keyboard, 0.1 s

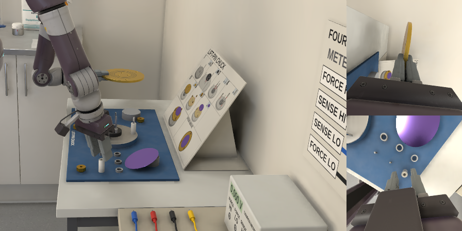R -147 577 1221, 20 95 26, 80 0 -60, 32. L -208 524 1760, 95 1 31, 1 -100 0, 8. Base. Camera 642, 3 35 94, 100 -8 0

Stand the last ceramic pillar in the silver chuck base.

R> f8 L> x8
